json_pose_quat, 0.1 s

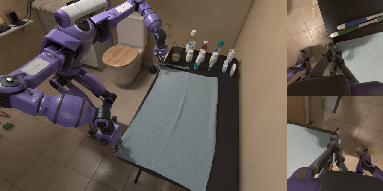R 532 -429 33, 14 0 -99, -99 0 -14, 0. L 531 361 33, 13 0 -99, 99 0 13, 0. Camera 811 -735 833, -26 64 -72, 93 38 0
{"right": {"position": [0.532, -0.429, 0.033], "rotation": [0.050, -0.705, 0.705, -0.050], "gripper": 0.000}, "left": {"position": [0.531, 0.361, 0.033], "rotation": [0.046, 0.705, 0.706, 0.049], "gripper": 0.000}}

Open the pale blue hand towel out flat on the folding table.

{"right": {"position": [0.516, -0.430, 0.031], "rotation": [0.050, -0.706, 0.705, -0.049], "gripper": 0.004}, "left": {"position": [0.515, 0.361, 0.031], "rotation": [0.046, 0.705, 0.706, 0.048], "gripper": 0.004}}
